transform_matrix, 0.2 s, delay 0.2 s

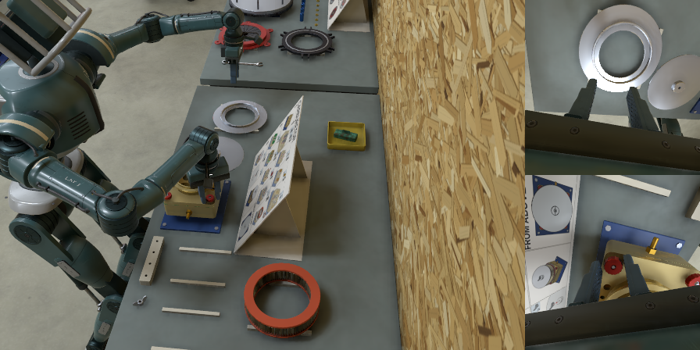R 475 -87 934, 0 0 -100, -89 -46 0, 32. L 456 472 973, 0 -18 -98, 2 -98 18, 43. Base. Camera 769 -1126 2019, -10 72 -68, 99 12 -1
right matrix: 0.462 -0.887 -0.003 0.475 -0.887 -0.462 0.001 -0.087 -0.003 0.002 -1.000 0.934; gripper: 0.032
left matrix: 1.000 0.021 0.004 0.456 0.021 -0.984 -0.175 0.472 0.000 0.175 -0.985 0.973; gripper: 0.043
base: 0.000 0.000 0.000

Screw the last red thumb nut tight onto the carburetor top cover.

right matrix: 0.967 -0.253 -0.002 0.475 -0.253 -0.967 -0.001 -0.087 -0.002 0.002 -1.000 0.934
